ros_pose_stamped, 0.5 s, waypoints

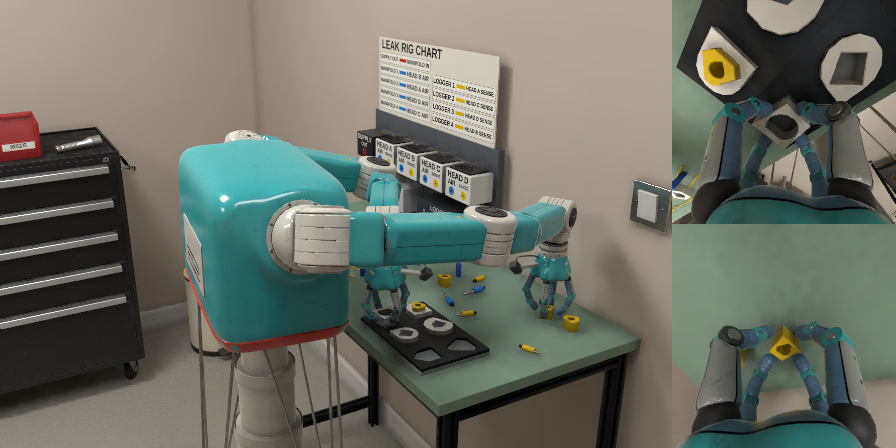R 606 -118 25, 0 0 -100, 74 67 0, 37, tips 0 -26 123, 25 0 123, 0 25 123, -25 0 123. L 264 -27 33, 7 7 -100, 11 -99 -6, 40, tips 0 26 122, 25 0 122, 0 -27 123, -25 0 122. Base. Camera -304 -1295 752, 32 88 -35, 94 -35 -2
right_pose: {position: {x: 0.6059, y: -0.1180, z: 0.0253}, orientation: {x: -0.405, y: -0.914, z: -0.001, w: 0.001}}
right_gripper: {position: 0.0375}
right_thumb: {thumb_x: 0.0000, thumb_y: -0.0257, thumb_z: 0.1229}
right_index: {index_x: 0.0252, index_y: 0.0000, index_z: 0.1231}
right_middle: {middle_x: 0.0000, middle_y: 0.0252, middle_z: 0.1233}
right_ring: {ring_x: -0.0253, ring_y: 0.0000, ring_z: 0.1231}
left_pose: {position: {x: 0.2640, y: -0.0265, z: 0.0335}, orientation: {x: -0.997, y: -0.053, z: -0.034, w: 0.032}}
left_gripper: {position: 0.0395}
left_thumb: {thumb_x: 0.0000, thumb_y: 0.0259, thumb_z: 0.1222}
left_index: {index_x: 0.0253, index_y: 0.0000, index_z: 0.1222}
left_middle: {middle_x: 0.0000, middle_y: -0.0270, middle_z: 0.1226}
left_ring: {ring_x: -0.0248, ring_y: 0.0000, ring_z: 0.1217}
base: {forward: 0.0000, left: 0.0000, turn_left: 0.000}

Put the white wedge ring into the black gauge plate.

right_pose: {position: {x: 0.6059, y: -0.1180, z: 0.0250}, orientation: {x: -0.405, y: -0.914, z: -0.001, w: 0.001}}
right_gripper: {position: 0.0377}
right_thumb: {thumb_x: 0.0000, thumb_y: -0.0252, thumb_z: 0.1236}
right_index: {index_x: 0.0256, index_y: 0.0000, index_z: 0.1232}
right_middle: {middle_x: 0.0000, middle_y: 0.0252, middle_z: 0.1232}
right_ring: {ring_x: -0.0254, ring_y: 0.0000, ring_z: 0.1233}
left_pose: {position: {x: 0.2647, y: -0.0286, z: 0.0240}, orientation: {x: -0.997, y: -0.057, z: -0.034, w: 0.032}}
left_gripper: {position: 0.0245}
left_thumb: {thumb_x: 0.0000, thumb_y: 0.0119, thumb_z: 0.1164}
left_index: {index_x: 0.0063, index_y: -0.0010, index_z: 0.1132}
left_middle: {middle_x: 0.0000, middle_y: -0.0048, middle_z: 0.1127}
left_ring: {ring_x: -0.0088, ring_y: -0.0010, ring_z: 0.1147}
